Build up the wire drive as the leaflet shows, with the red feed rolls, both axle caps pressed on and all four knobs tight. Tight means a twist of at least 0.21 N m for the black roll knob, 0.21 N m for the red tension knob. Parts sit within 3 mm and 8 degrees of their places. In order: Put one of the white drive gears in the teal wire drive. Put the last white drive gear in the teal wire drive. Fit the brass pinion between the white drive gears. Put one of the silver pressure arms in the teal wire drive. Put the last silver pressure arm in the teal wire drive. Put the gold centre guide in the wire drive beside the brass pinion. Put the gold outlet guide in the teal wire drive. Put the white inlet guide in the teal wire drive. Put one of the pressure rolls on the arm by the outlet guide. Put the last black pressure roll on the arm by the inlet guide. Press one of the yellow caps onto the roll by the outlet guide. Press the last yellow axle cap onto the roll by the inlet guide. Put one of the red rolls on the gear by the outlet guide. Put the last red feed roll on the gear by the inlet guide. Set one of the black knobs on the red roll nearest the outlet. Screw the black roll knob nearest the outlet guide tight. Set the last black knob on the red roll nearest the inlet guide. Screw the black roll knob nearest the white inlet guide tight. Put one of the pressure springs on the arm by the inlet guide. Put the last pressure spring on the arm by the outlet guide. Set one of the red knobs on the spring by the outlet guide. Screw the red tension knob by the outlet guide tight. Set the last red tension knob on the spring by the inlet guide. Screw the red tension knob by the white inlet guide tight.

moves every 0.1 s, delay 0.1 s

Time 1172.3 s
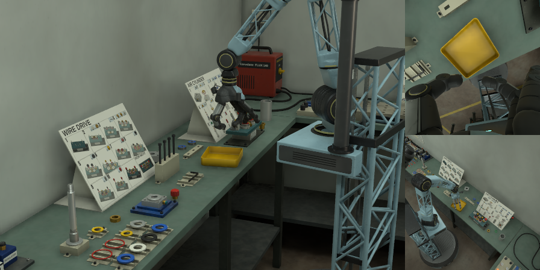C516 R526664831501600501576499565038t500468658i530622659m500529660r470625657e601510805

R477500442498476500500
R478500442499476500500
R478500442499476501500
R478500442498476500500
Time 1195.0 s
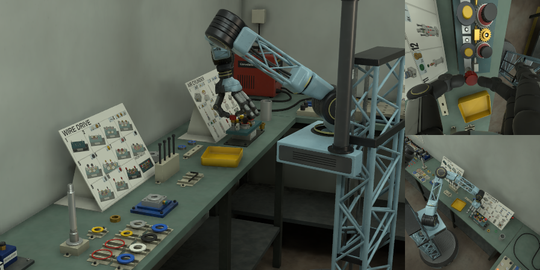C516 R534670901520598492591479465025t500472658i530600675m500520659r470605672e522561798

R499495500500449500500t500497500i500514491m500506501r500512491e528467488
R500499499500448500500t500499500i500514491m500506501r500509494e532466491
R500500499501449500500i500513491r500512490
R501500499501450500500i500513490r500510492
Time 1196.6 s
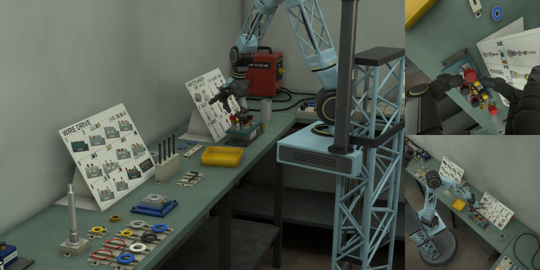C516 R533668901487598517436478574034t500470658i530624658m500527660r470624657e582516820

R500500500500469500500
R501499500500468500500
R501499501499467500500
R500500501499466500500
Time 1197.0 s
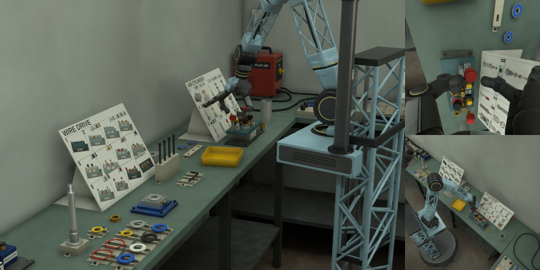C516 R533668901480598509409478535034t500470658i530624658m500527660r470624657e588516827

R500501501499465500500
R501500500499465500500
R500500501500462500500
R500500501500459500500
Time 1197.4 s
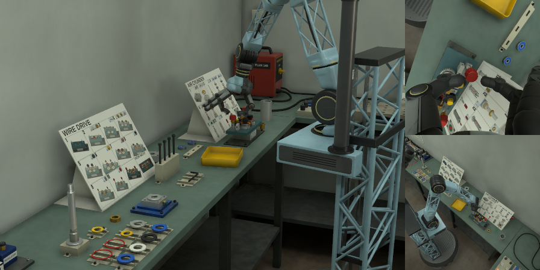C516 R533667901479598495405479476034t500470658i530624658m500527660r470624657e589517836

R499500501499457500500
R500501500499454500500e491507516
R500501500500451500500
R499500500500449500500
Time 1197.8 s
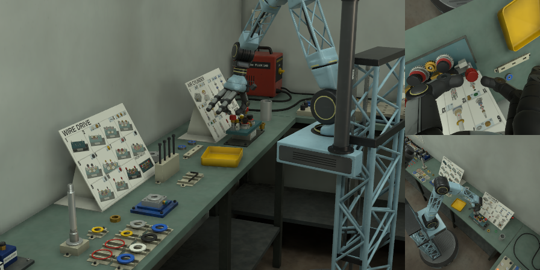C516 R534668901487598483442479421034t500470658i530624658m500527660r470624657e586520843

R499500501500447500500
R499504500500447499500
R499507498500449499500t500503500m500498500
R500509498500456499500t500505500m500495500
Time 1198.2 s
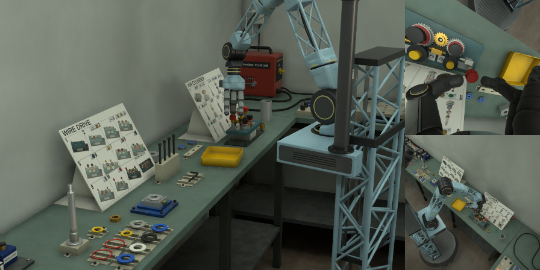C516 R534668901501598479508479403034t500470658i530624658m500527660r470624657e584522847

R501508499500467499500t500505500e498504509
R501504499500483500500t500504500m500495500e502502507
Rt500498500m500495500
Rt500500499m500497499r500499501
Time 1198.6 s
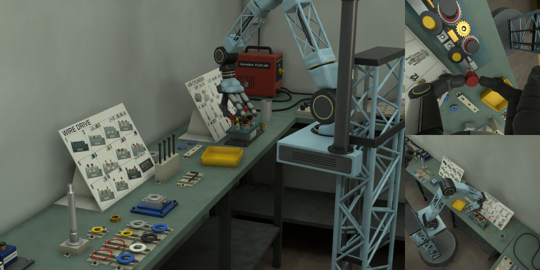C516 R534671901511598482554478418026t500474658i530624658m500523660r470624657e583524851

Rt500504497i500497502m500493496r500496503
Rt500508496i500493506m500489494r500493505
Ri500490508r500492506
R500500500500503500500t500510496i500492506m500488495r500492506
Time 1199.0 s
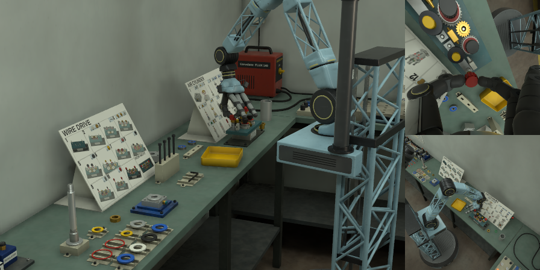C516 R534671900511598482554479418025t500473657i530619662m500521659r470621659e583524851

R500500500500515500500i500494504r500493505e507500506
R500500500500529500500i500497502r500492505
R500501500500542500500r500493505
R499501499500551500500r500494504
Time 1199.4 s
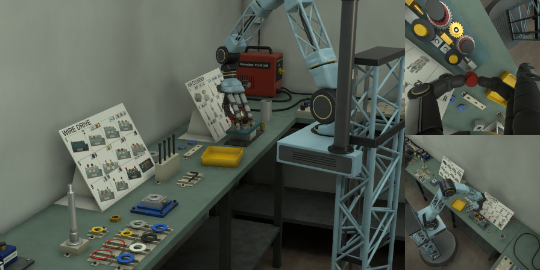C516 R534671900506598480526479406024t500474658i530606672m500521659r470611667e586523852

R499501500499554501500r500494504
R499501500499554501500i500502498r500493504
R499501500500552500500
R499501500500550500500r500494503
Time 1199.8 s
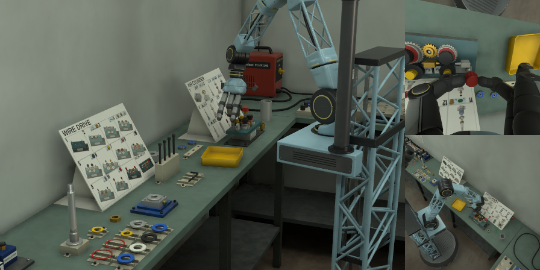C516 R533671900490598480458478412023t500474658i530605672m500521659r470604671e588521848

R499501501500547500500r500495503
R499500501500545500500
R499500501500542501500r500495503
R499501501500539501500e497496482
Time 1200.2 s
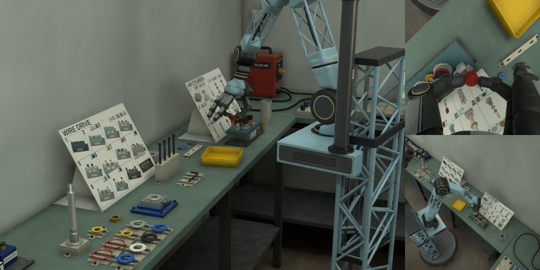C516 R533671901480598492410479463023t500474658i530602674m500520659r470598674e590518841

R499501501500538500500
R499501501500536500500
R499501502500534500500
R499501502500533500500
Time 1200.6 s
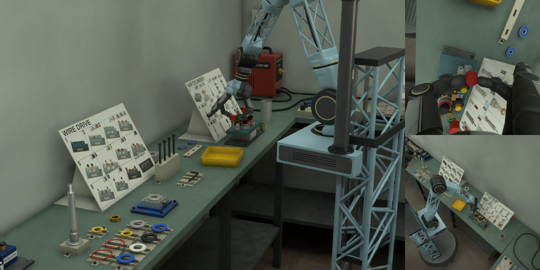C516 R533671901479598505406478526023t500474658i530602674m500520659r470595676e588517832

R499501502501532500500
R499501502501531500500
R499501502500530500500
R499501502500529500500
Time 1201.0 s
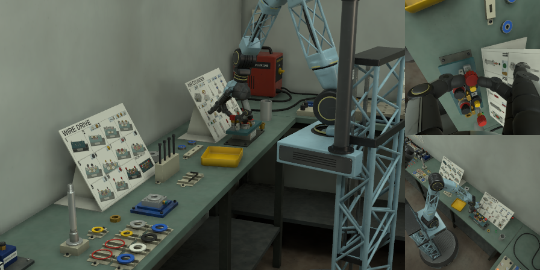C516 R533671901484598515429478567023t500474658i530602674m500519658r470595676e583517825

R499501502501529500500
R500501502501530500500m500490497e474507478
R500501502500530500500
R500501502500531499500
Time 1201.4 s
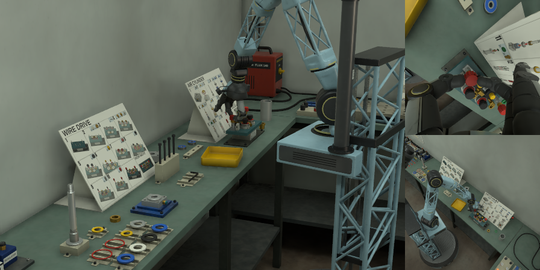C516 R533671902491598520461478589023t500473658i530602674m500519658r470595676e576518819

R500501502500535499500
R500501502501539499500
R500501502501542499500
R501501502501544500500
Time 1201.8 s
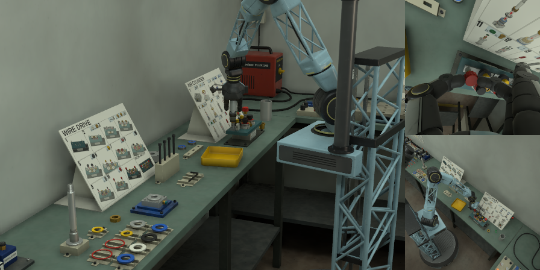C516 R534671902503598521512479597023t500473658i530602674m500519659r470595676e562524809

R501501502500546500500
R501501502500549499500e452539481
R501501502500551499500
R501501501500551499500
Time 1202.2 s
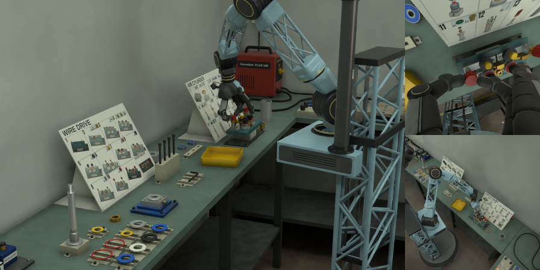C516 R534671901517598513579479558022t500473658i530602674m500519659r470595676e539542798

R501501501500552500500
R501502501500552500500
R501501501499551499500t500508496i500506497m500492497e471533510
R501501501499545499500t500503499i500502499m500496499
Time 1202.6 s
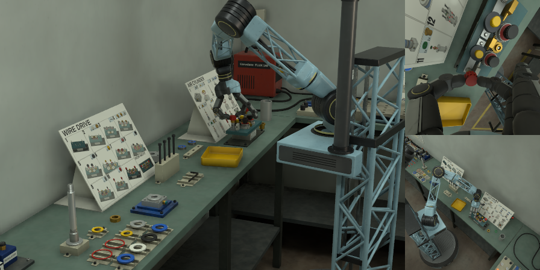C516 R534671901521598499598479494022t500473658i530602674m500519659r470595676e529552798

R501502501499535500500t500499500i500499500m500499500
R501499501499510500500m500500499
R500495501499483500500t500498500m500501500
R498492500500463500500e515482490
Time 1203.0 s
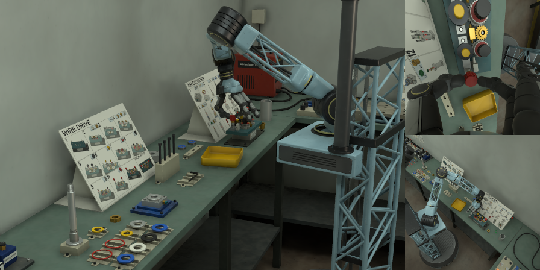C516 R534671901519598490586478455025t500472658i530601674m500520659r470595676e524558801

R499491500500451500500t500498500i500505498m500503500r500506497e522475486
R499494500500447500500t500496500i500512493m500507500r500515492
R500498499500447500500t500498500i500516489r500517491
R500499499501448500500t500499500i500516488m500504501r500516490
